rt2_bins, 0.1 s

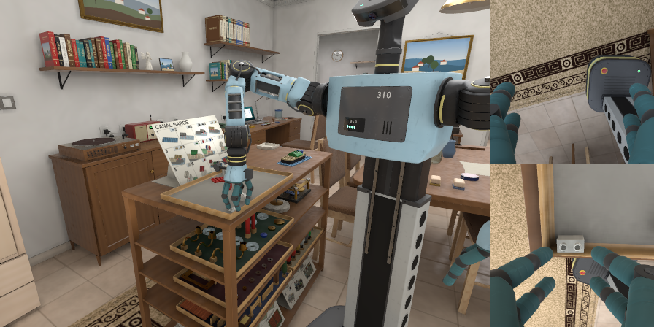R 357 -285 50, 0 1 -100, -94 -34 0, 38, tips 18 -27 131, 19 27 131, -19 27 131, -19 -27 131. L 282 343 69, 0 0 -100, 0 -100 0, 112, tips 19 66 131, 19 -66 131, -19 -66 131, -19 66 131. Base. Camera 863 374 421, -61 -74 -27, -77 64 -2

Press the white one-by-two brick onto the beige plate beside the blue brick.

0 128 127 127 128 128 128 169 128 128 128 128 128 128 128 128 128 128 128 128 128 128 128 128 128 128 0 128 128 128 128 128 128 128 128 128 128 128 128 128 128 128
